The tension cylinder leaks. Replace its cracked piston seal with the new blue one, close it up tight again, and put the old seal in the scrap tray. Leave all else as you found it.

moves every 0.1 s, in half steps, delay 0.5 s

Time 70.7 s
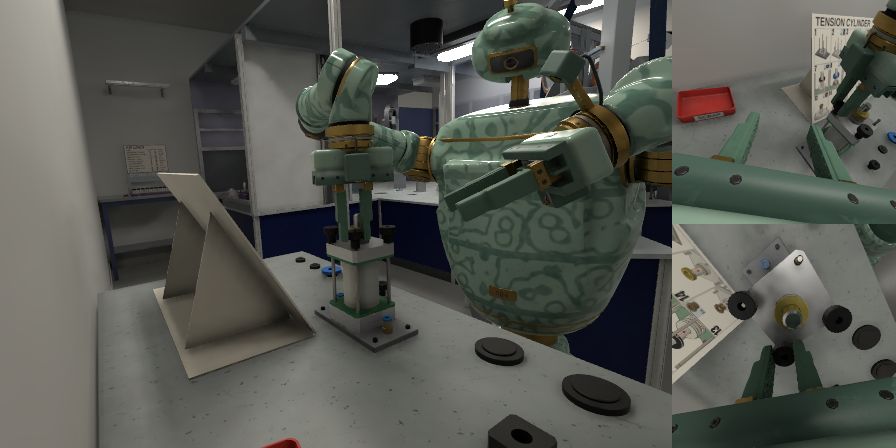C509 R504527381500600499596500529022e491474452 L531511349410542509510500600056e647508321

R499498501497378503500
R499498501497380503500
R500498500497380503500
R499498501497380503500
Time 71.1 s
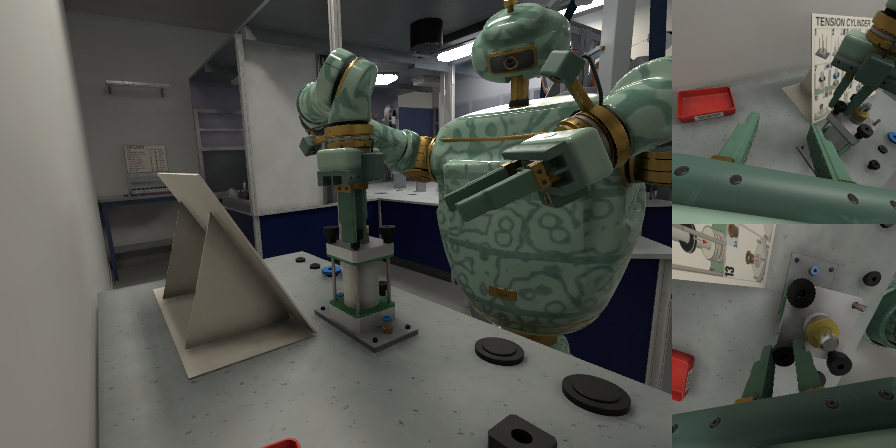C509 R504527381500600499530501595022e492472452 L531511349410542509510500600056e647508321

R499498501497378503500
R499498501497380503500
R499498501499380501500
R499498501499380501500
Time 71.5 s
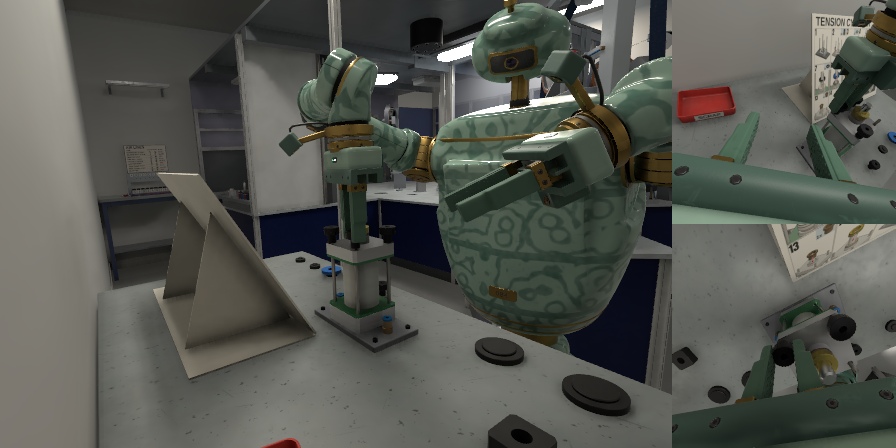C509 R504527381500600500456500590022e493471452 L531511349410542509510500600056e647508321

R499498501499380501500
R499498501499382501500
R499498501497380503500
R499498501497382503500
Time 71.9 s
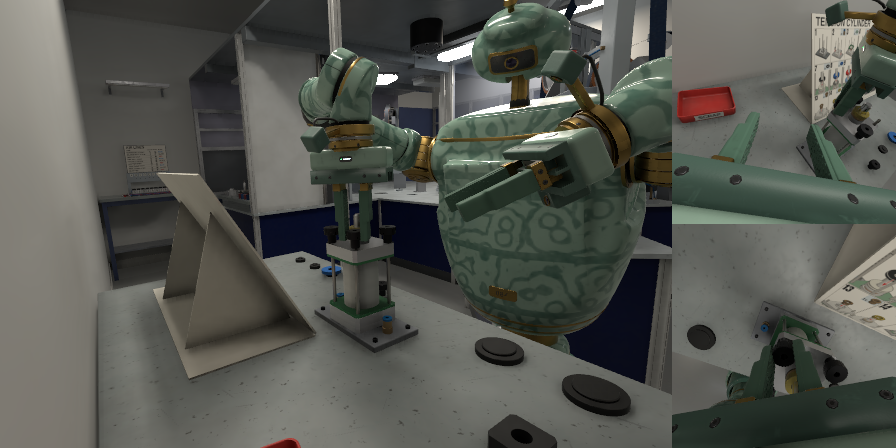C509 R504527381500600499401500514022e494469452 L531511349410542509510500600056e647508321

R499498501497380503500
R499498501498378504500
R499498501497378503500
R499498501497380503500
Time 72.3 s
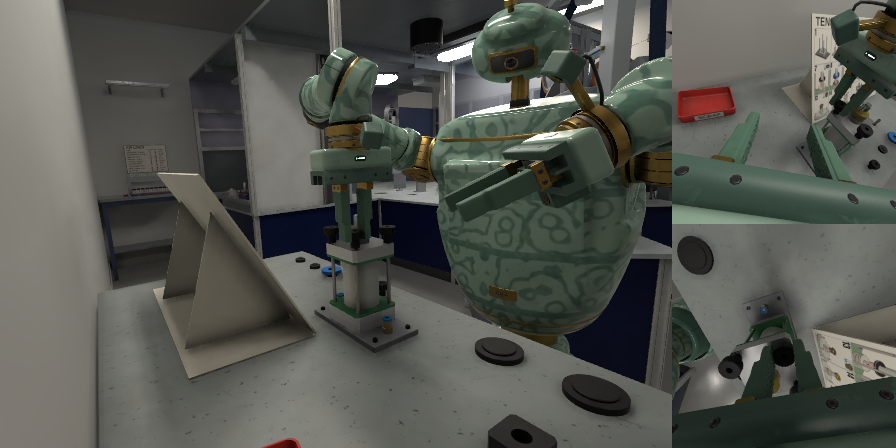C509 R504527381500600499419500442022e494469452 L531511349410542509510500600056e647508321

R499498501497382503500
R497498500497388503500
R497498500499426501500
R497498500499472501510
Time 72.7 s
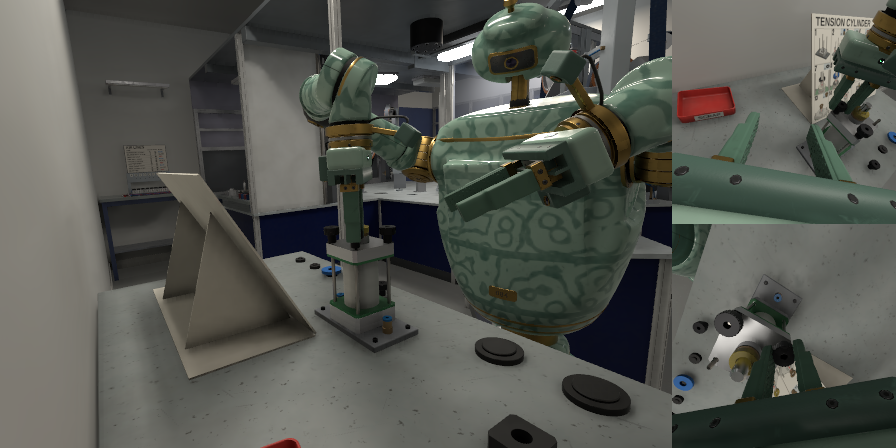C509 R504527381500600499502499400022e494468453 L531511349410542509510500600056e647508321

R497498500499496501509
hold
R501500501
R503500500500508500500
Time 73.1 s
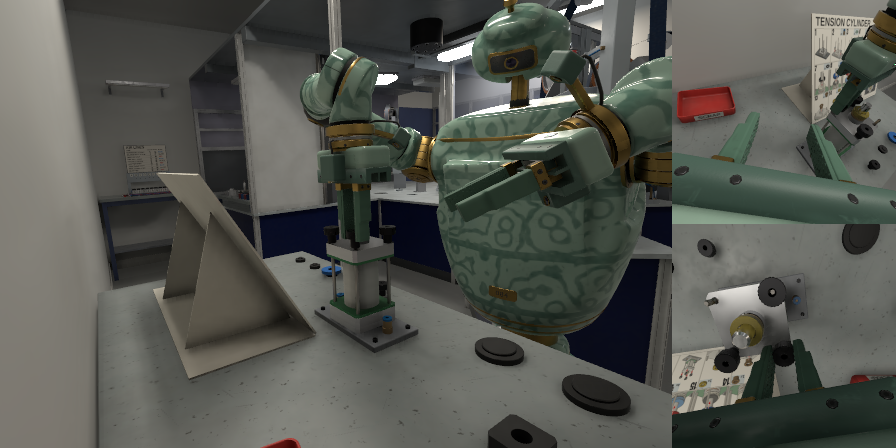C509 R504527381500600499574499432022e494467453 L531511349410542509510500600056e647508321

R501500501500546500500
R501500501500588500500
R501498501500610497500
R501498501500616497500
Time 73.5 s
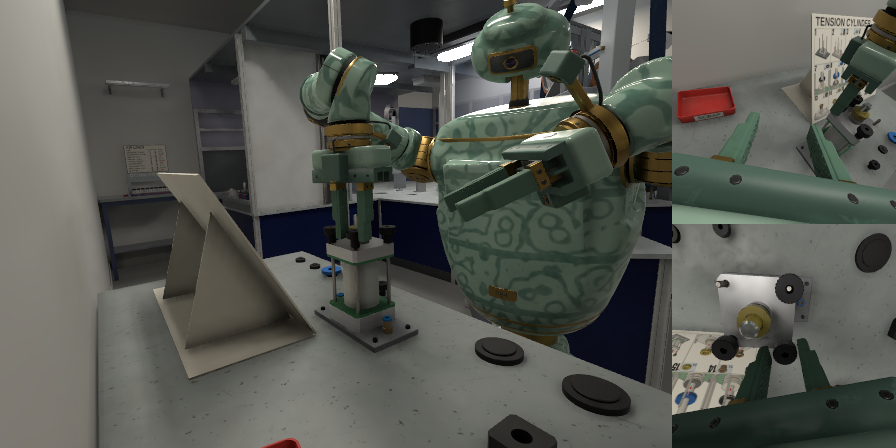C509 R504527381500600499577499436031e494467453 L531511349410542509510500600056e647508321

R500498500500616497500
R501500501500614500500
R501498501500616500500
R501498501501616499500
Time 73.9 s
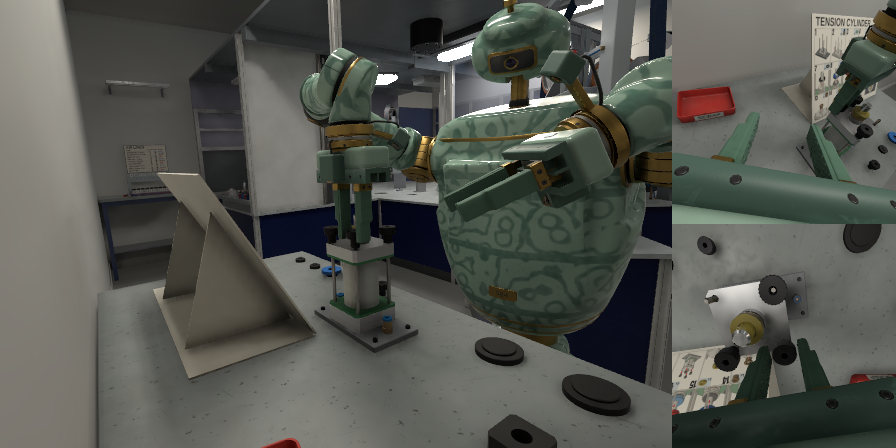C509 R504527381499600499545499411031e494468453 L531511349410542509510500600056e647508321

R500498500500614497500
R500500500499614499500
R501500501500616500500
R501500501501614499500
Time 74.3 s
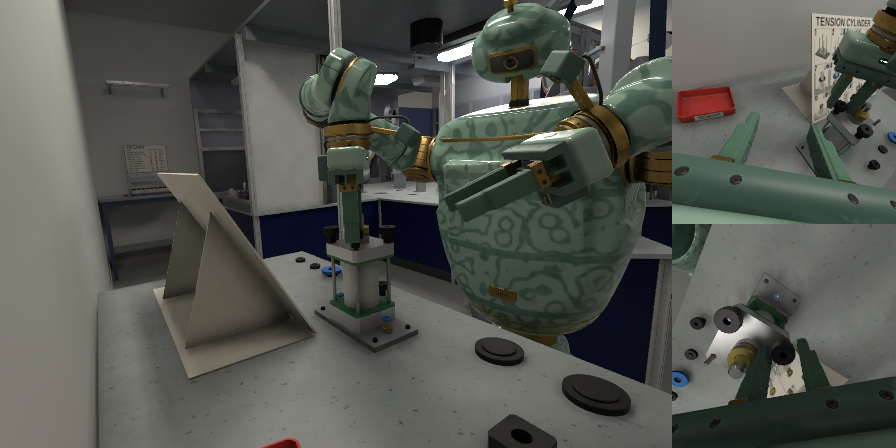C509 R504527381499600499464499407031e494468453 L531511349410542509510500600056e647508321

R501498501500616497500
R501498501500616497500
R501498501500614500500
R500500500500616500500
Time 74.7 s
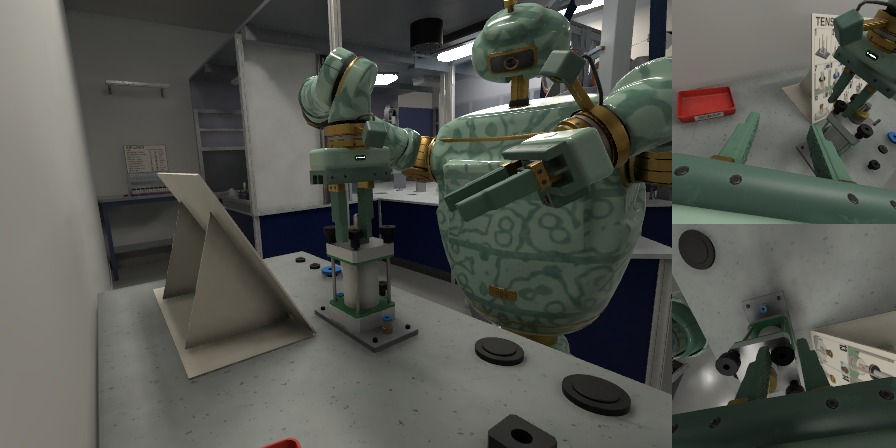C509 R504527381500600499407499464031e493469453 L531511349410542509510500600056e647508321

R500500500501616499500
R499500501500616497500
R501498501501616499500
R501498501501612499500
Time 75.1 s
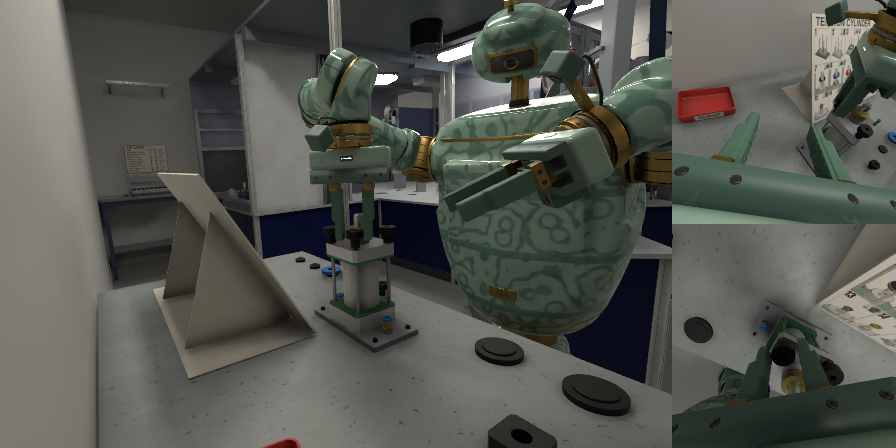C509 R504527381500600499411501545031e493470453 L531511349410542509510500600056e647508321

R501498501500592500500
R501500501500568500469
R501500501500538500500
hold
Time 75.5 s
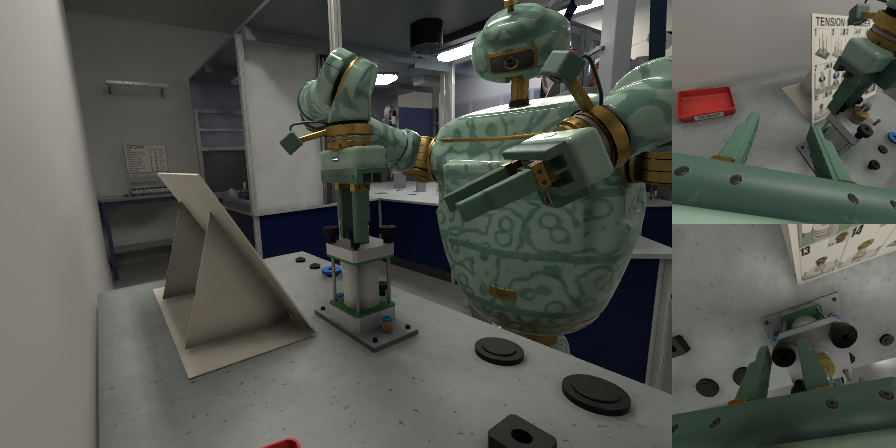C509 R504527381500600499474501596031e492472453 L531511349410542509510500600056e647508321

R500498500500502500500
hold
hold
R500498500500452500500
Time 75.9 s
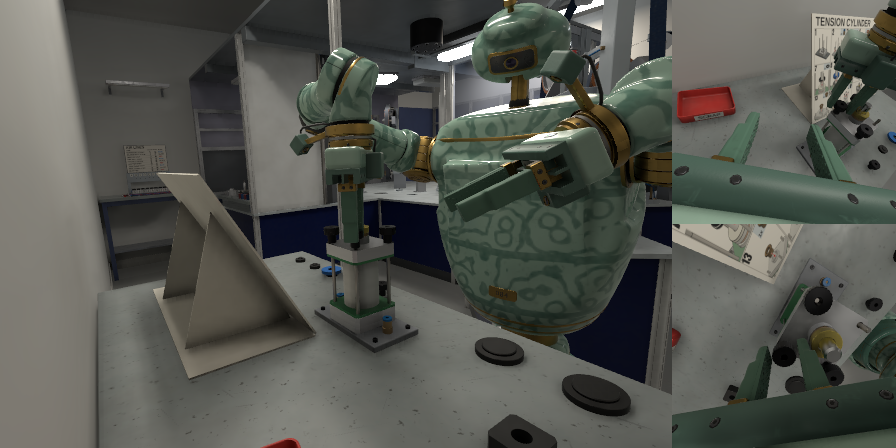C509 R504527381499600499529501596029e492473453 L531511349410542509510500600056e647508321

R500498500499404501500
R501498501499382501500
R501498501499378501500
R501498501499378501500
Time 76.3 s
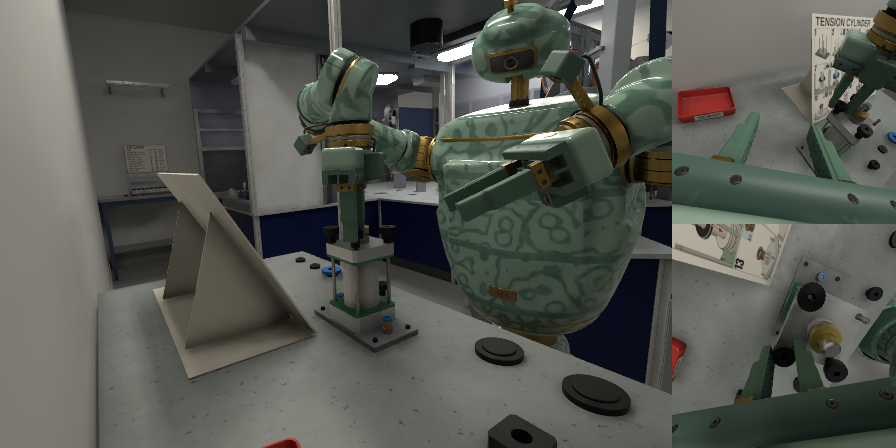C509 R504527381499600499535501593024e492473452 L531511349410542509510500600056e647508321

R501498501499378501500
R500498503497380503500
R500498503497380503500
R500498503499382501500
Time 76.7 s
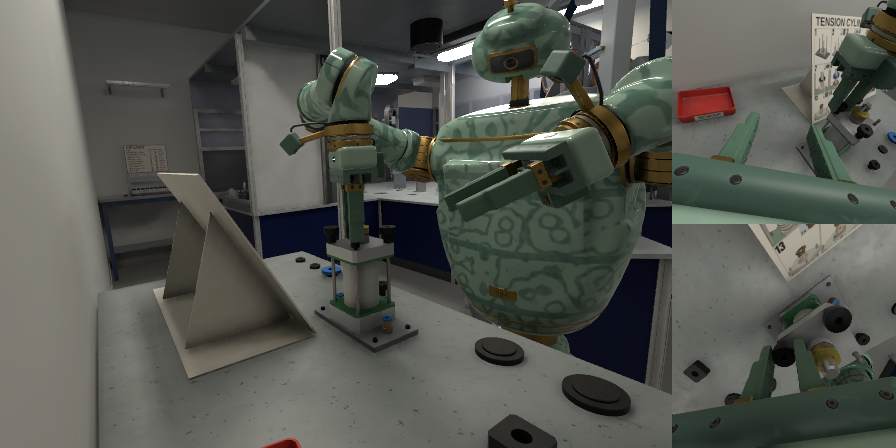C509 R504527381500600499461501592024e492471452 L531511348410542509510500600056e647508321

R500498503500378503500
R500498503500378503500
R498498504500378503500
R497498503500378503500
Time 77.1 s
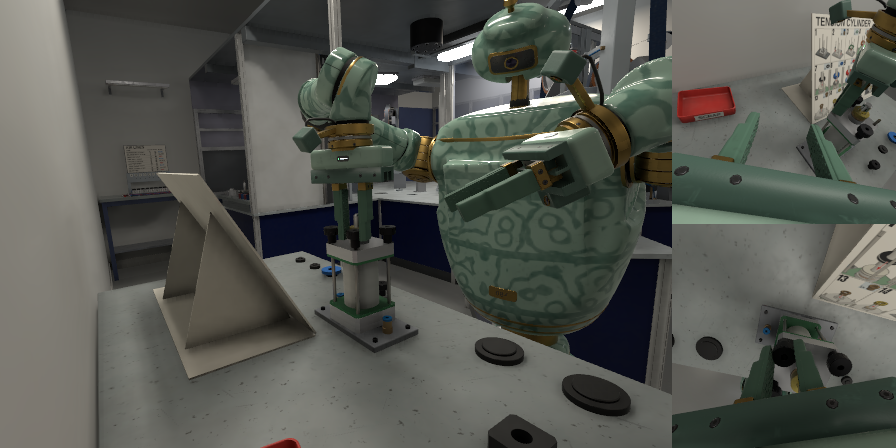C509 R504527381500600499405500530024e493470453 L531511348410542509510500600056e647508321

R497500503498382504500
R497500503497382503500
R497500503497380503500
R497500503497380503500
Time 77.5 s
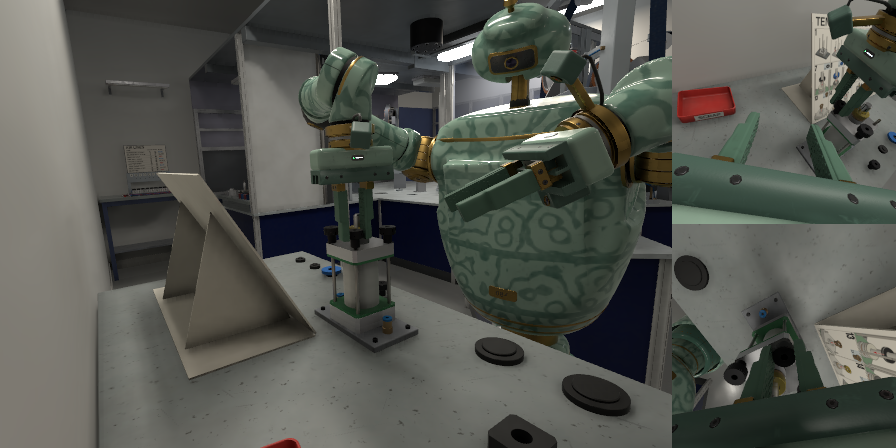C509 R504527381500600499411500455024e493469452 L531511349410542509510500600056e647508321

R496500501498378504500
R497500500500380503500
R497498500500386503500
R497494500500428503500
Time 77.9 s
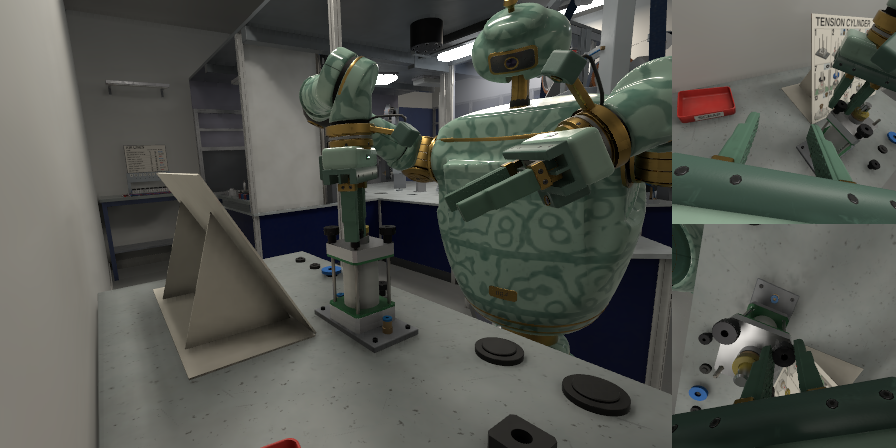C509 R504526381500600499475499403024e494468453 L531511349410542509510500600056e647508321

R497488500499472501500
hold
hold
hold
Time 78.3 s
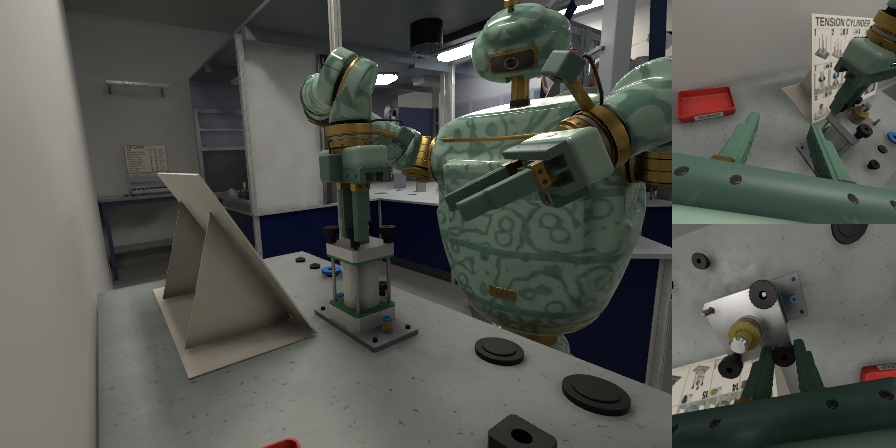C509 R504526381500600499566499425024e494467453 L531511349410542509510500600056e647508321

R499478501
R503458503500502503500
R519444515500512503500
R543444532500522500500
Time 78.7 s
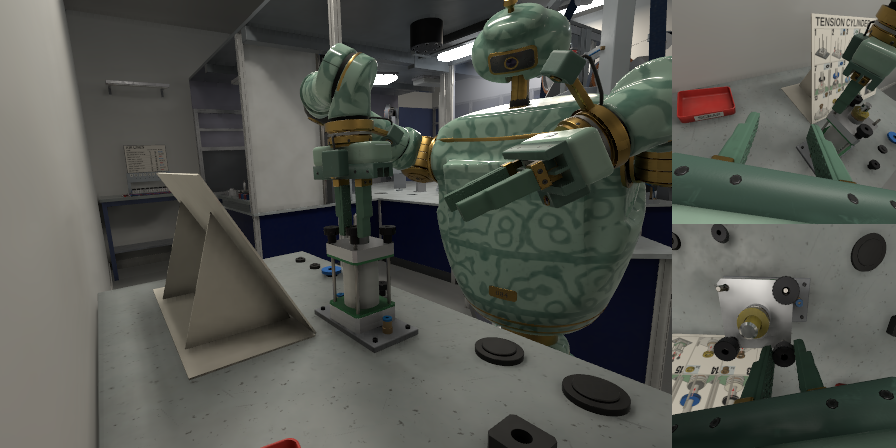C509 R504525381501600499575499434024e495467453 L531511349410542509510500600056e647508321

R566466551500524500500
R582490566501524499500
R589510570501526499500
R588522569501528499500e492494527
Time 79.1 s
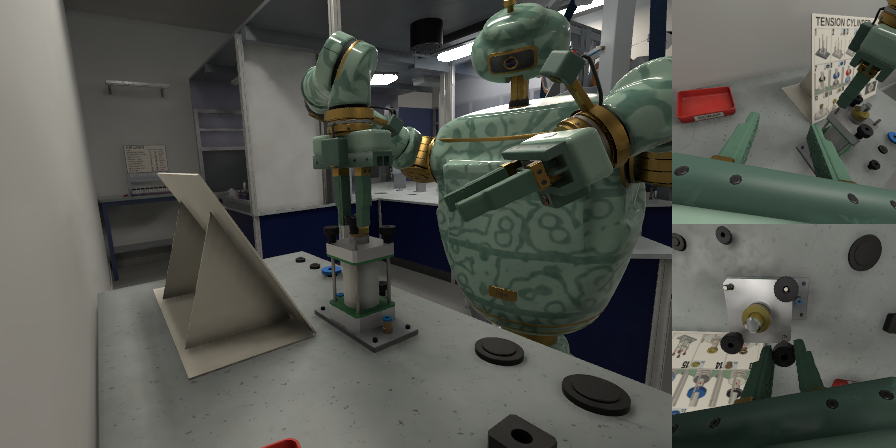C509 R506518382500600499573500431024e496463454 L531511349410542509510500600056e647508321

R571550557501528499500
R551580540500530497500
R527602521500528497500
R511612509500526497500
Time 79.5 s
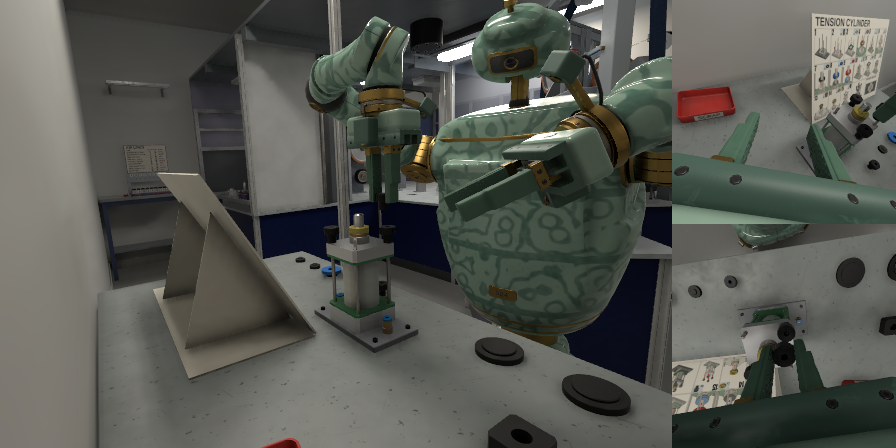C509 R519515392499600498562499421024e496459460 L531511349410542509510500600056e647508321

R504612502501518499500
R503610500500512500500
R501604501
R501588501
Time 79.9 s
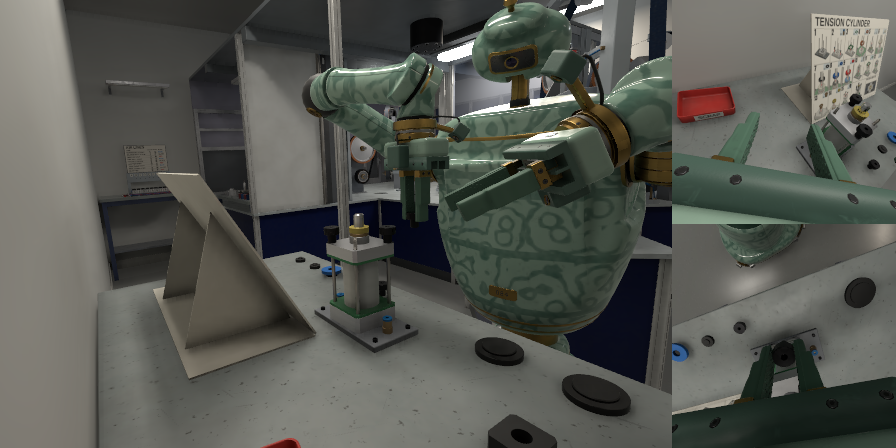C509 R532530402499600499542499409024e492464461 L531511349410542509510500600056e647508321

R501564501
R500538500
R500518500
R501504501499500499510
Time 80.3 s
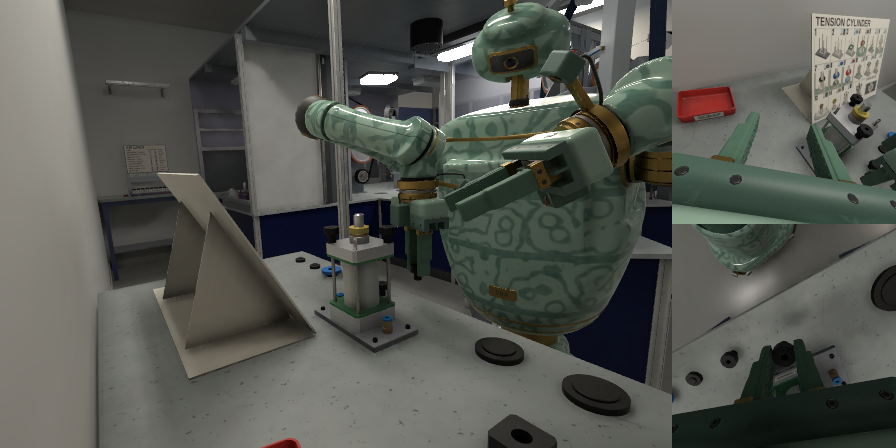C509 R532551402499600499533500406024e489474456 L531511349410542509510500600056e647508321

hold
R500500500500500500500
hold
hold
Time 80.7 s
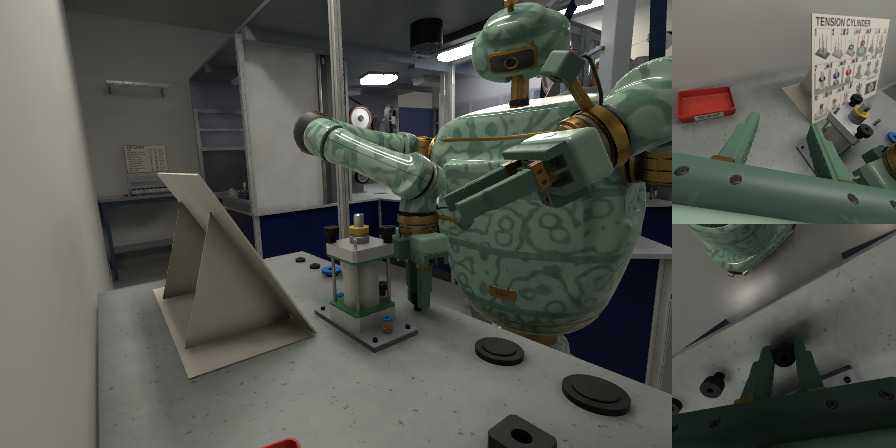C509 R532563403499600499533499406024e488482453 L531511349410542509510500600056e647508321

hold
R500476500
R500450500
R501420501500504500500
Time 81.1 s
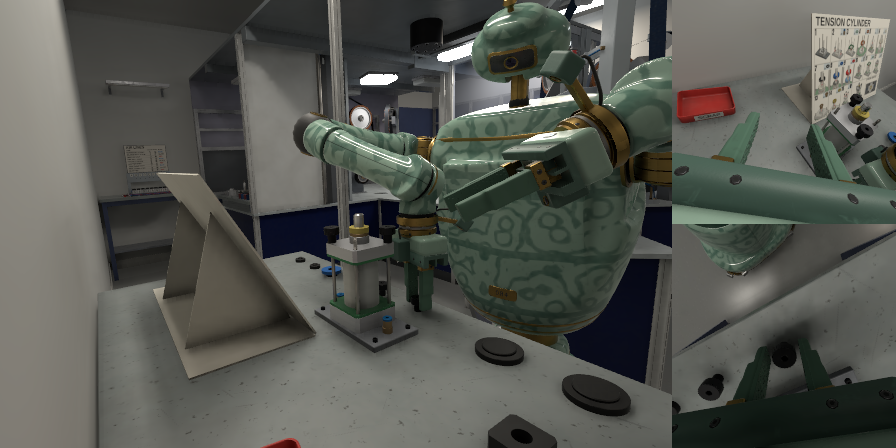C509 R532563403500600499533499406034e488483453 L531511349410542509510500600056e647508321

R500404503500516500500
R499406501500550500500
R497420500501588499500
R499434499501610499500
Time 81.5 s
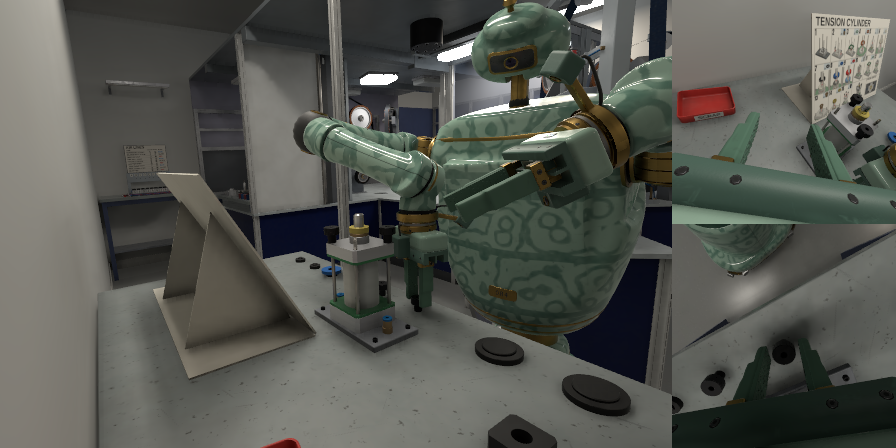C509 R532560403500600499533499406034e488482454 L531511349410542509510500600056e647508321

R499444499501614499500
R499448499501614499500
R497450500500616497500
R496452498499614499500
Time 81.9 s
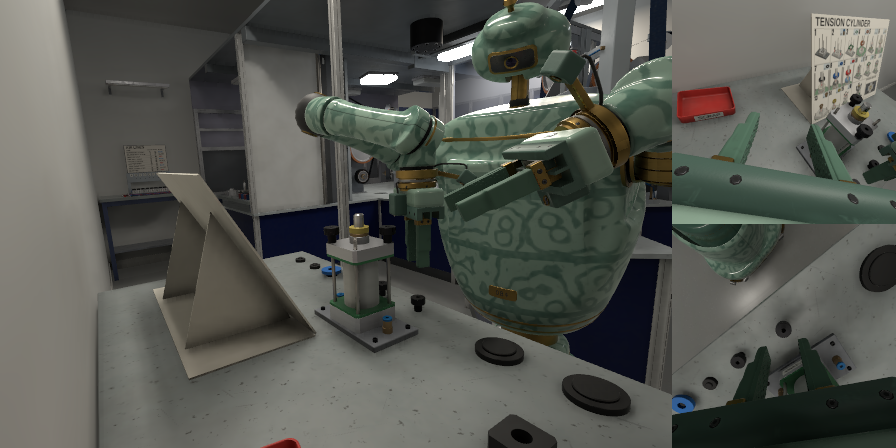C509 R532542403499600498510498400034e489472458 L531511349410542509510500600056e647508321

R493456498500614500500e508478509
R490462498501614499500e510478507
R486466497501614499500
R479470495501614499500
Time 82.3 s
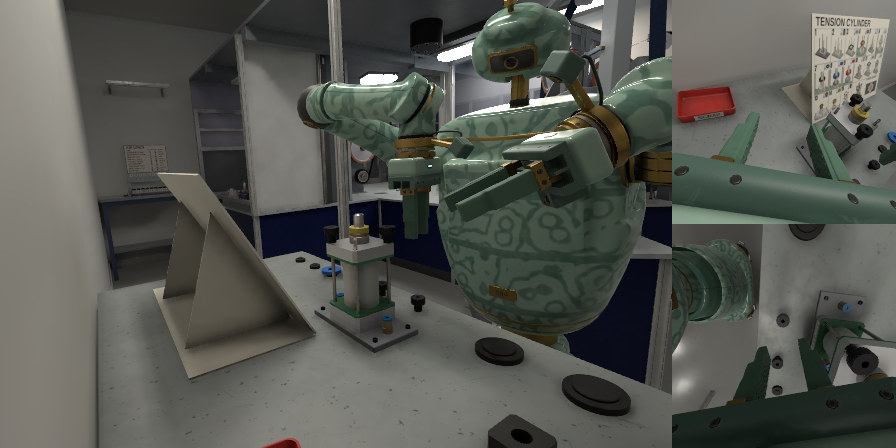C509 R532529402500600499426499433034e491467461 L531511349410542509510500600056e647508321

R473474495500614500500
R471480494500614500500
R466484493500616500500
R459490491500614500500
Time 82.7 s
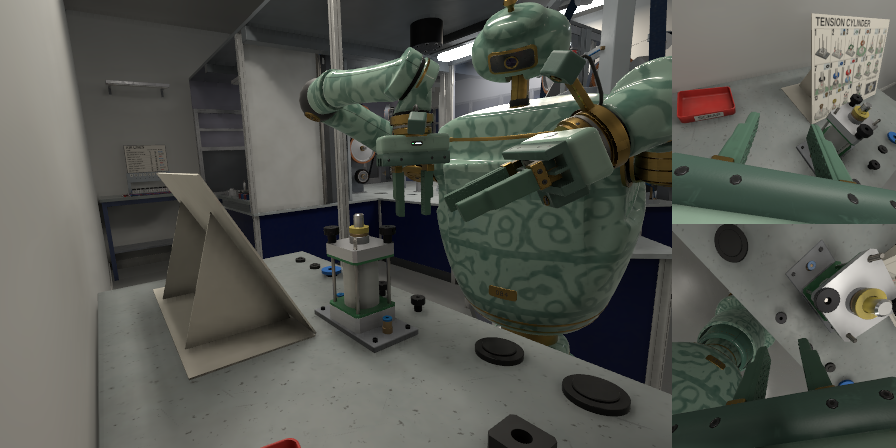C509 R530521402500600499400500498034e492463463 L531511349410542509510500600056e647508321

R455494492500614500500
R454498491500614497500
R452498489500614497500
R452498489500614500500
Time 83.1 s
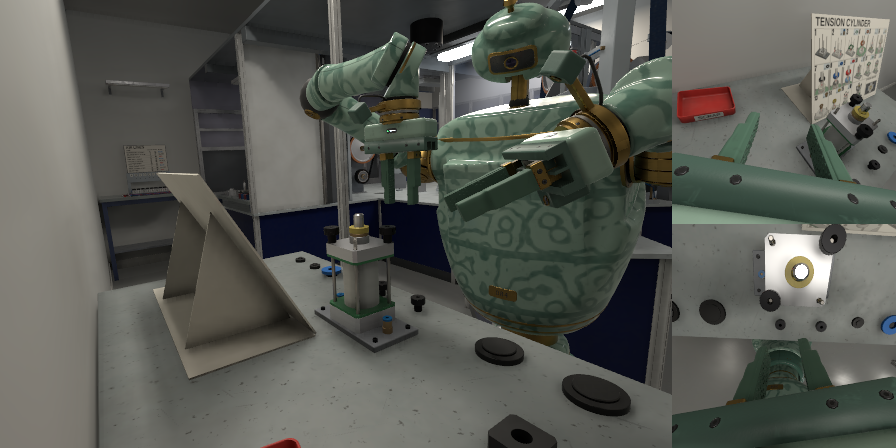C509 R524516400500600499431501573034e492462465 L531511349410542509510500600056e647508321

R451498491500614500500
R452500492500614500500
R451500491501614499500
R454498491501612499500
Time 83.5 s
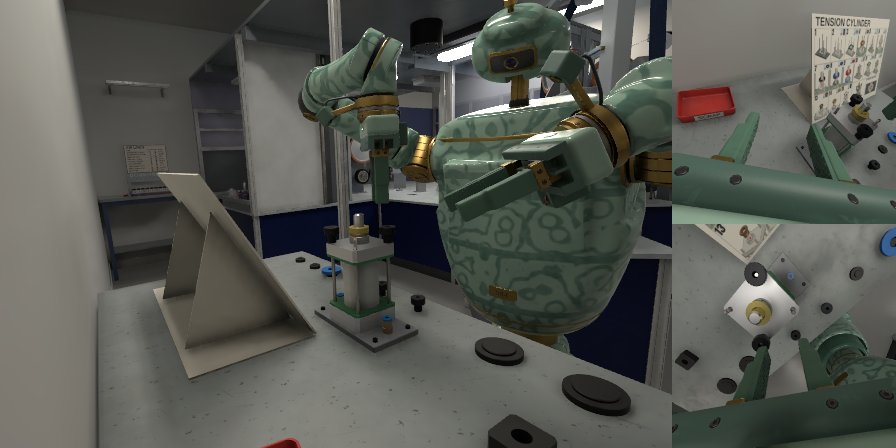C509 R515515398500600499506501600034e490463466 L531511349410542509510500600056e647508321

R455498490500608500500
R466498493500586500500
R476498495500562500500
R487498498500532500500
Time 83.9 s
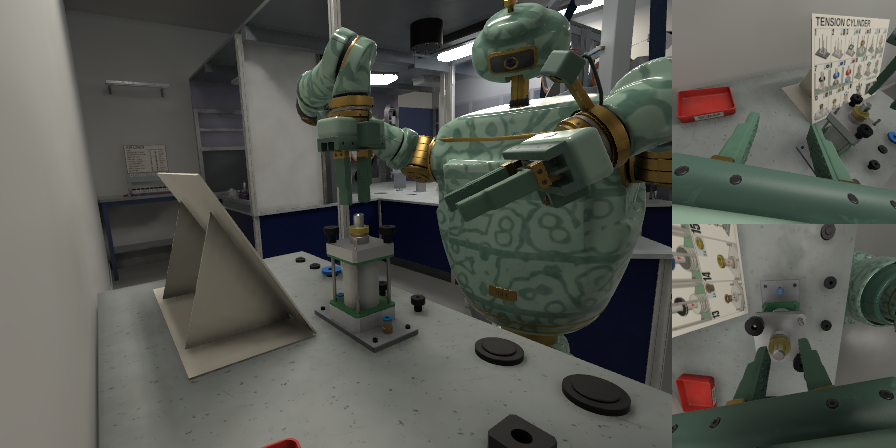C509 R505515397500600499578501563034e489465467 L531511349410542509510500600056e647508321

hold
hold
hold
hold
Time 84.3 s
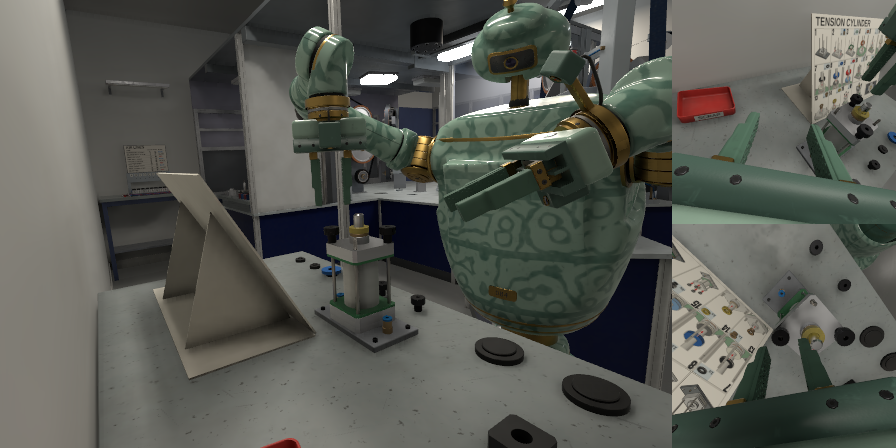C509 R496515395500600499600500498034e488467466 L531511349410542509510500600056e647508321

R503514500499500501500
R504532502
R504546502
R501548501
R501542501
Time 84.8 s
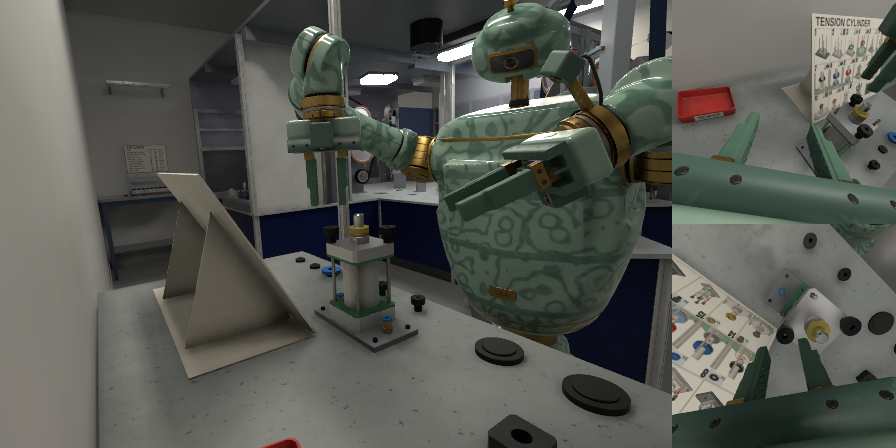C509 R495515395500600499599500490034e488467466 L531511349410542509510500600056e647508321

R501530501
R500516500
R500504500500500500466
hold
